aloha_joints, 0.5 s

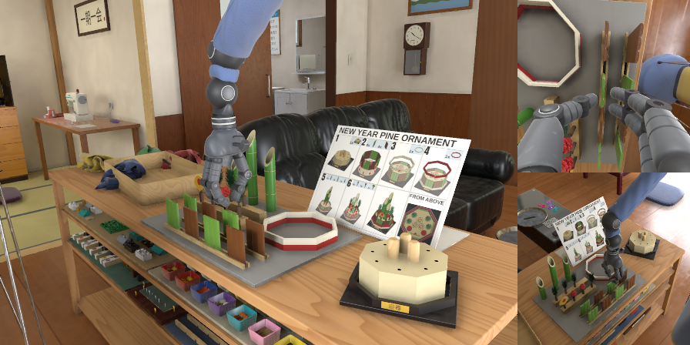R joints 88 29 -125 108 -56 -12 -11, 636 -142 141, 0 0 -100, -100 6 0, 19, tips 0 -22 176, 15 20 178, -15 20 178. Torso joints 933. Camera -20 -967 476, 66 71 -25, 73 -69 -4
[1.542, 0.512, -2.188, 1.884, -0.974, -0.215, -0.194, 0.13, 0.000, -0.022, 0.176, 0.015, 0.020, 0.178, -0.015, 0.020, 0.178, 0.933]

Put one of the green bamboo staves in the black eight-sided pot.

[1.500, 0.498, -2.193, 1.840, -0.951, -0.232, -0.220, 0.13, 0.000, -0.022, 0.176, 0.015, 0.021, 0.178, -0.015, 0.021, 0.178, 0.933]
